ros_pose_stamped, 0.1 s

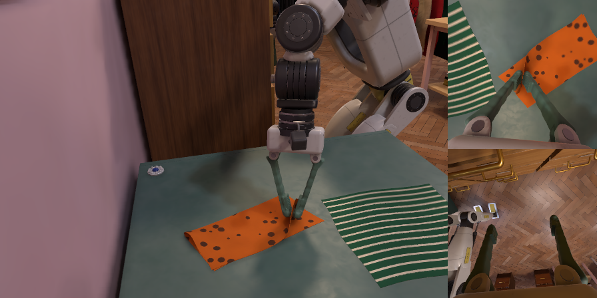R 182 -528 885, -2 0 -100, 0 -100 0, 124. L 457 732 905, 11 23 -97, 90 -43 0, 2. Camera 629 1288 1337, -8 -89 -45, -99 13 -8
right_pose: {position: {x: 0.1815, y: -0.5284, z: 0.8855}, orientation: {x: 1.000, y: 0.000, z: -0.012, w: 0.001}}
right_gripper: {position: 0.1240}
left_pose: {position: {x: 0.4566, y: 0.7319, z: 0.9052}, orientation: {x: -0.838, y: -0.531, z: -0.106, w: 0.067}}
left_gripper: {position: 0.0016}

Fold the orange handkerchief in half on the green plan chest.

right_pose: {position: {x: 0.1814, y: -0.5285, z: 0.8855}, orientation: {x: 1.000, y: 0.000, z: -0.012, w: 0.001}}
left_pose: {position: {x: 0.4565, y: 0.7321, z: 0.9049}, orientation: {x: -0.838, y: -0.531, z: -0.105, w: 0.068}}
left_gripper: {position: 0.0000}
